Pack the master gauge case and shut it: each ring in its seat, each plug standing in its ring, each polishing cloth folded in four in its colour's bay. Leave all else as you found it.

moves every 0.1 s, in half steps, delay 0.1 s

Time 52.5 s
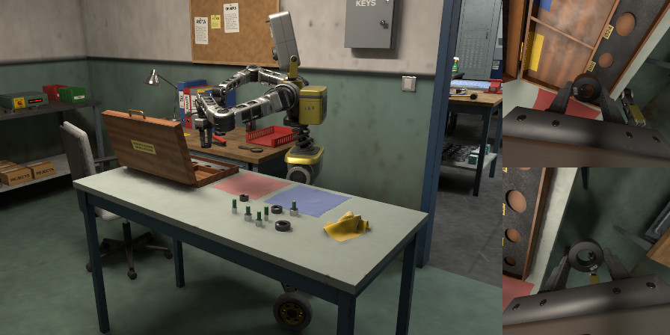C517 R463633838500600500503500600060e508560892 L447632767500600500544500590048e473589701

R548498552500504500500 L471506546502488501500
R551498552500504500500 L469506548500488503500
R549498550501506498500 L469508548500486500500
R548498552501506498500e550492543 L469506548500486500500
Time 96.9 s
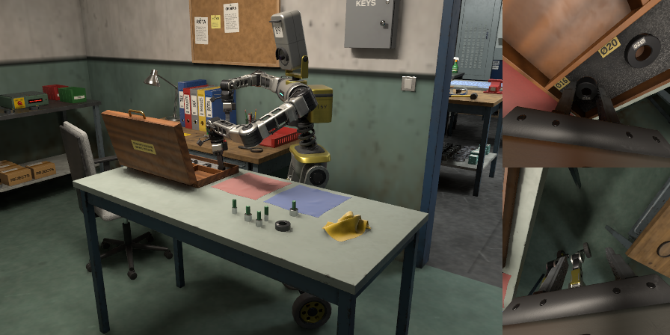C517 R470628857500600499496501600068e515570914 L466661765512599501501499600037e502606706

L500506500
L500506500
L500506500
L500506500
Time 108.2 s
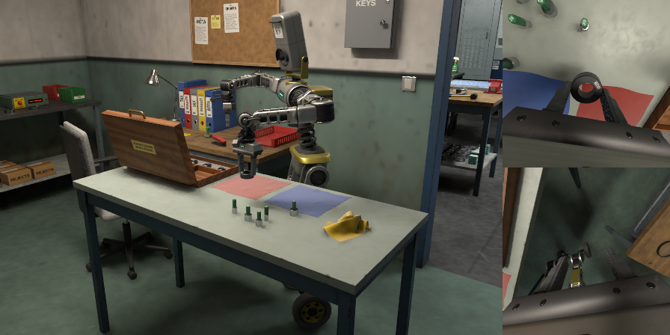C517 R470628857500600499496501600068e515571914 L497636671500600500426500568053e570574664

L463498574502514501500e450526499
L461498572502514501500e443526501
L459496575500514500500e437530506
L457494577500514500500e430532511
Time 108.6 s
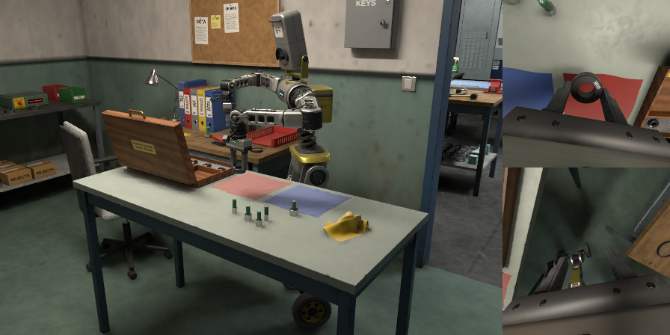C517 R470628857500600499496501600068e515570914 L487636689500600500435500576053e555582664

L456494578500514500500
L456494576500514500500
L461496570502512501500
L469498560502510501500
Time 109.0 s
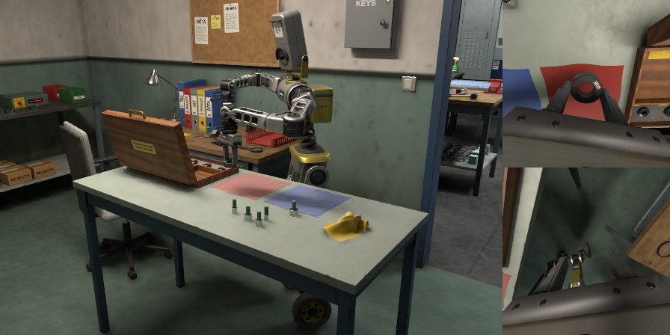C517 R470628857500600499496501600068e515570914 L478635706500600500443500582053e539589668

L477498549500508500500
L483496535500506500500
L491496519
hold
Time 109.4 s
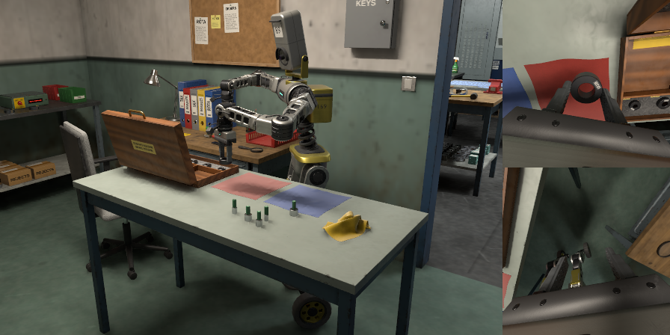C517 R470628857500600499496501600068e515570914 L474635714500600500447500585053e532591672

hold
hold
hold
B500500494
B500500484
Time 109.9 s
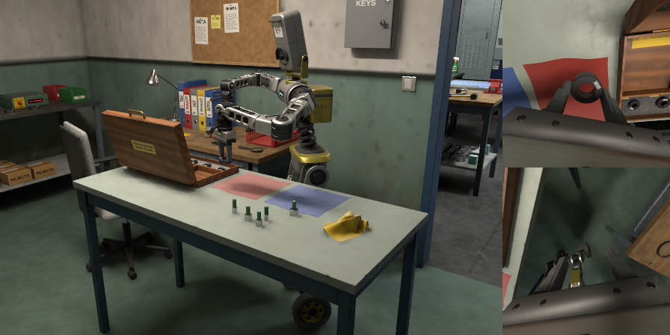C517 R470628858500600499497501600068e515570915 L474635714500600500447499585053e531591672

B500500472
R500500503 L499498502500502500500 B500500461
B500500452
R502500501 L500498503 B500500443
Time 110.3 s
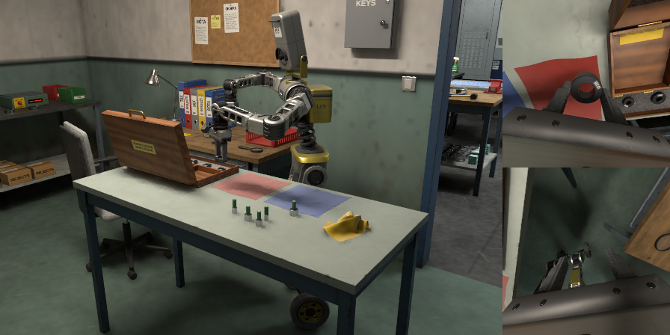C517 R476628867500600499506501600068e529570920 L466635723500600501456499590053e518591677

L500498503 B500500436
R502500501 B500500430
B500500426
B500500424
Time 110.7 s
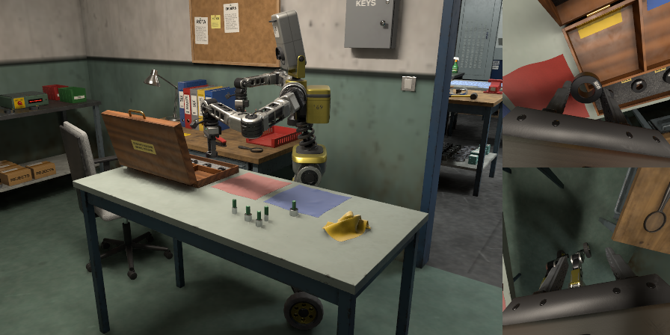C517 R493628884499600499526501596068e557570925 L454635745500600501475499597053e494591690

B500500424
B500500425
B500500427
B500500432
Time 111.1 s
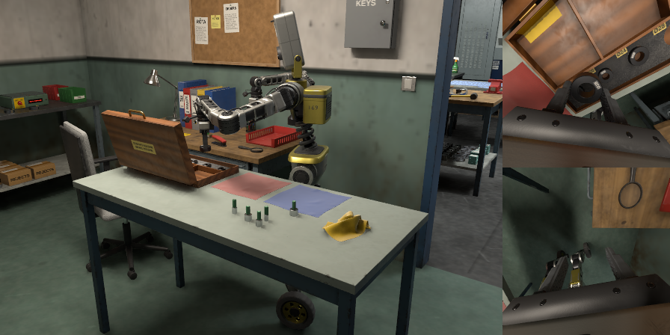C517 R513628897499600500545501589068e580570925 L446635769500600501495499600053e476591705

B500500438
B500500446
B500500455
B500500465
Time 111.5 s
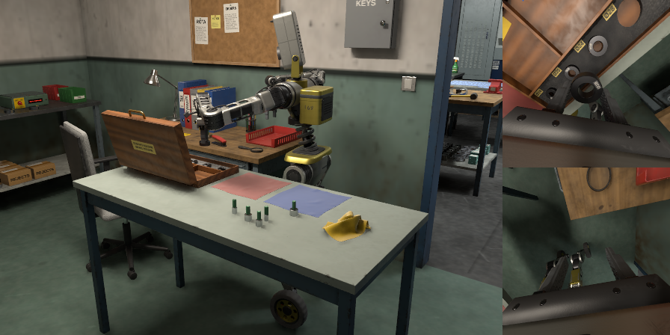C517 R536628906499600500563501578068e609570919 L444635795500600500516500599053e459591727

R498500499 B500500476
L500498497 B500500488
R497500500
hold
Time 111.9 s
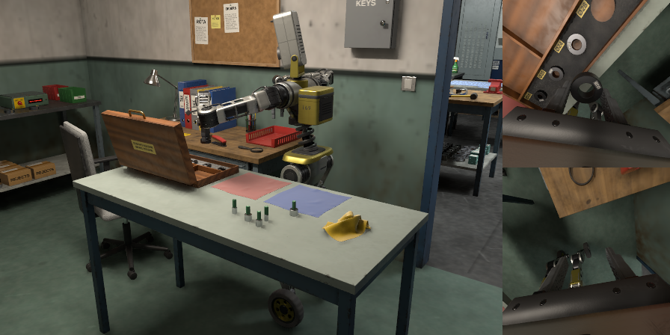C517 R542628908499600500568501574068e614570917 L444635803500600500522500597053e456591732

hold
hold
L483498504500496500500
L465500510500492500500
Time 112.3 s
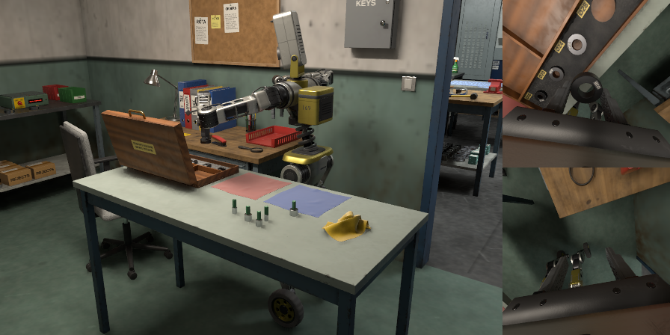C517 R542628908499600500568501574068e614570917 L444635803500600501522499598053e456591732

L451502514500490500500
L443502517500488500500
L437502517500484500500
L432504518499484502500
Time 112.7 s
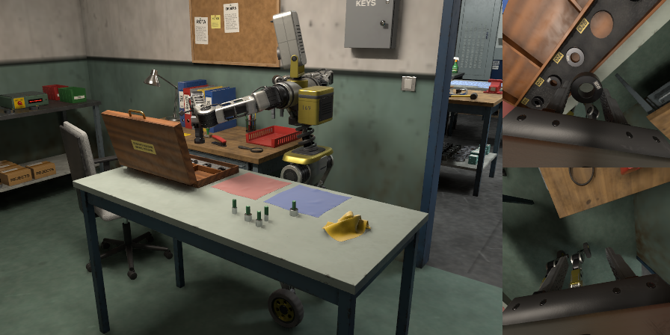C517 R542628908499600500568501574068e614570917 L432635806501600501513499599053e454592739

L429504521499484502500
L428504522500484503500
L429508521500484503500
L435514518499486502500
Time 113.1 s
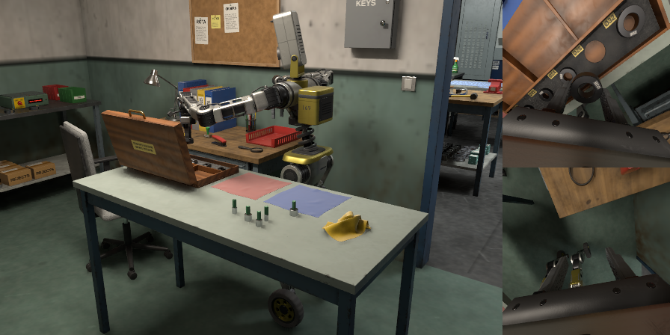C517 R542628908499600500568501574068e614570917 L417637810500600500501500600053e452592750

L451524514500490500500
L469532508502494501500
L485536503
L494530500
